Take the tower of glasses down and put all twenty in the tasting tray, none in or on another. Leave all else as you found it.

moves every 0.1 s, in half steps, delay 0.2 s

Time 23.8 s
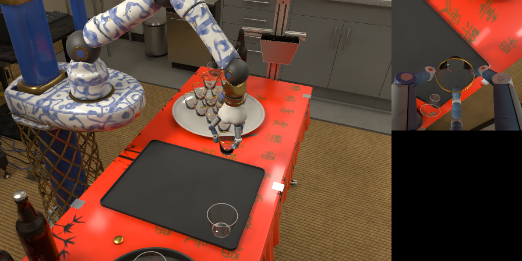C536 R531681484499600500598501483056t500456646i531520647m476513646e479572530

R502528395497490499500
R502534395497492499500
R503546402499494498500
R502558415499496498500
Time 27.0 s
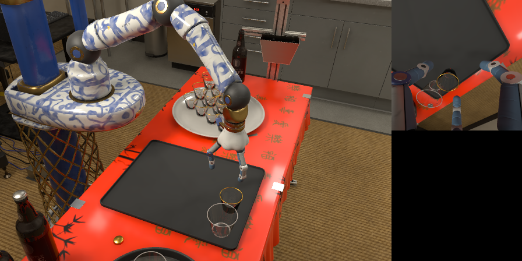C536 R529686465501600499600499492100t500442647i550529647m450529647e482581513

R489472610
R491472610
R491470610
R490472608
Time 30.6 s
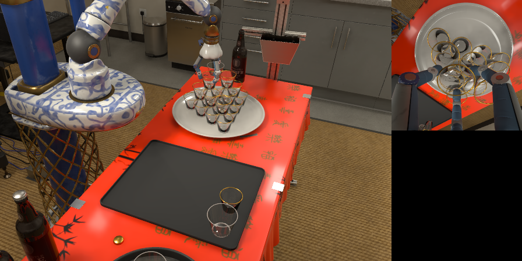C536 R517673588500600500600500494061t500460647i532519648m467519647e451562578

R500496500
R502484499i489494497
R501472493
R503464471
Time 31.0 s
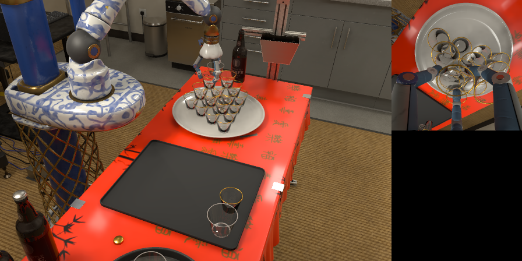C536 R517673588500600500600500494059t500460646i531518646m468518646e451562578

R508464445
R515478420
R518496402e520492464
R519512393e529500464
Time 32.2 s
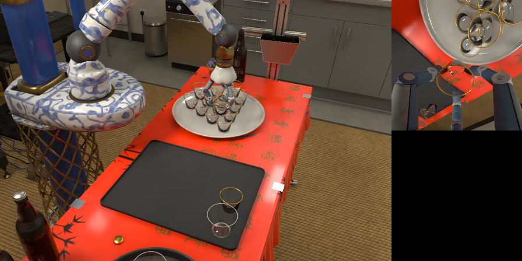C536 R527673534500600500600500495058t500461646i531518646m468518646e465560556

R518524395
R517524394e537534448
R519524393
R518524395
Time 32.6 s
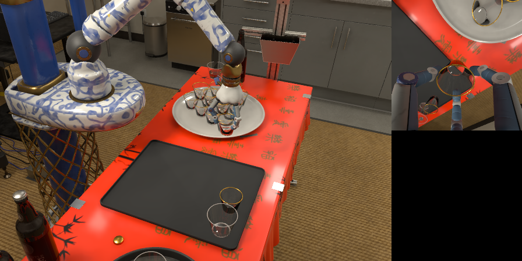C536 R530678513500600500600500495058t500461646i531518646m468518646e473566543

R518526395i489495497m511493496
R518530397
R517538400
R516550407
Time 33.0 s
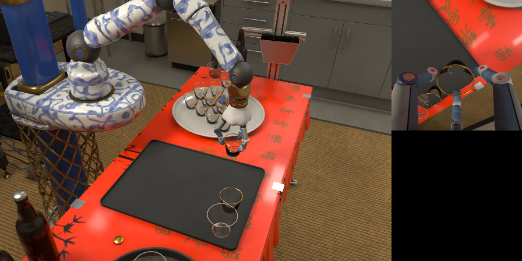C536 R535685487500600501600500495058t500461646i531518646m469518646e481575529

R514560419
R511564443
R505560470
R502546488e510538492
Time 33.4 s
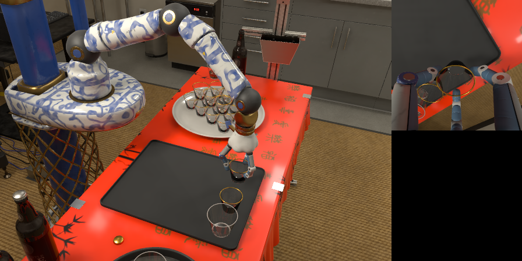C536 R538694470499600501600501494058t500461646i531518646m469518646e486589514

R502528499
R501514502
Ri489494497m511495497
hold
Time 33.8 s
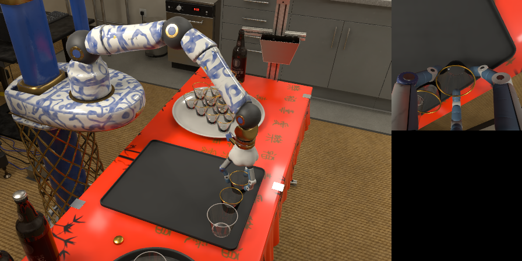C536 R539704465500600500600500494058t500461646i531518646m469517646e487598511

hold
R501504502t500504499i495497499m505497499
Rt500500499i499500500m500499500
Rt500499500i501501500m499500500
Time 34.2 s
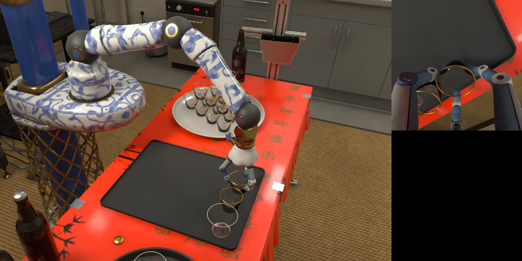C536 R539704465501600500600499494058t500461646i531518646m469518646e487598511

R500502500t500499500i501501500m499501500
Rt500498500i502501500m499501500
Rt500497500i502501500m498502500
Rt500492500i509505500m492505500
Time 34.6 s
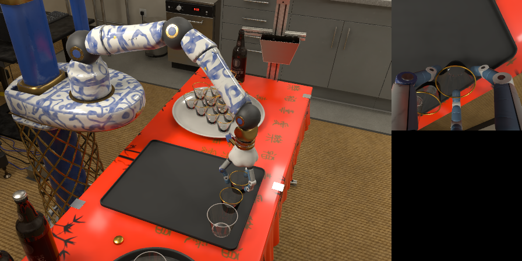C536 R539705465500600500600500494062t500459646i533519646m467518646e487598511

R501496502t500487500i513507500m487508500
R501486502t500486500i515508500m485509501
R498472501t500492500
R499458503
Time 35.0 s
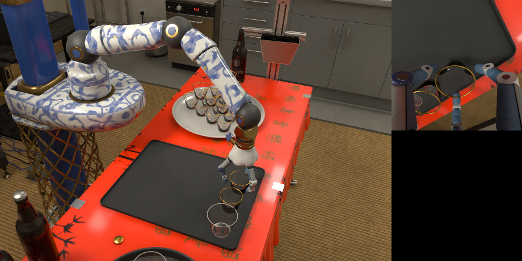C536 R539704466500600500600500494084t500448646i542525647m458524646e487598511

R499450509
R499454535
R497464562
R498468585
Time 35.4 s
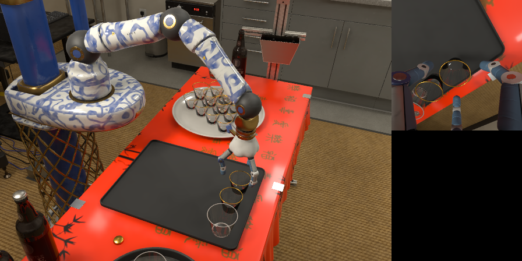C536 R539695467501600500600499494099t500442646i550529646m450529647e486592512

R498468596
R497466603501502502500e487460573
R498466600
R498466600501502502500
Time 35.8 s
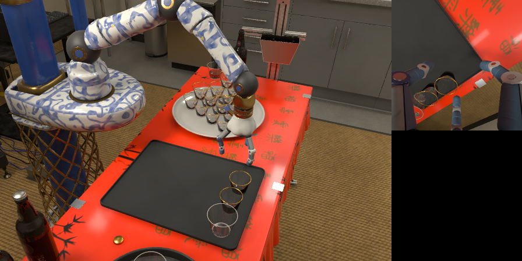C536 R538688486501600500600499494099t500442646i550529646m450529647e484581524

R498466600501502502500
R496468601501502502500
R496468601501502502500
R499466602501504502500
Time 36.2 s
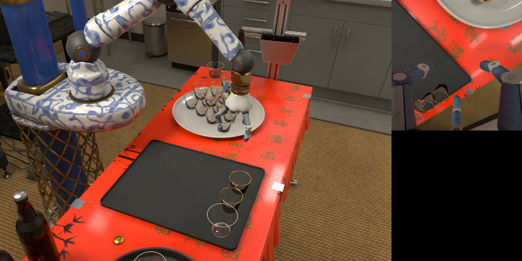C536 R538681508500600500600500493099t500442646i550529646m450529647e479573539

R498466600e472482559
R498468600
R497468603500502500500
R498466600
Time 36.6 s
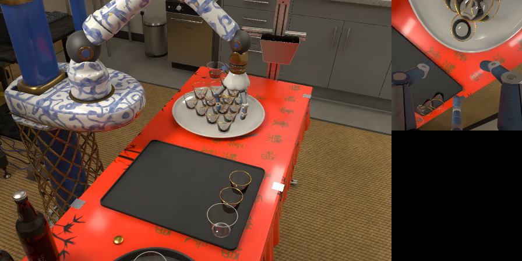C536 R537674528500600500600500491099t500442646i550529646m450529647e473567552

R498466600502502499500
R497468603
R498468600501502502500
R499468602e479506543
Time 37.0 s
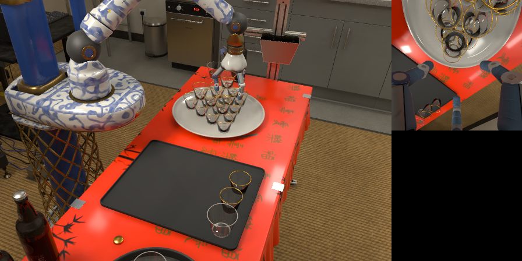C536 R536666553501600500599499489099t500442646i550529646m450529647e466564562

R497472603500502500500e479508543
R497480603502502499500e484512539
R497490598
R499510576
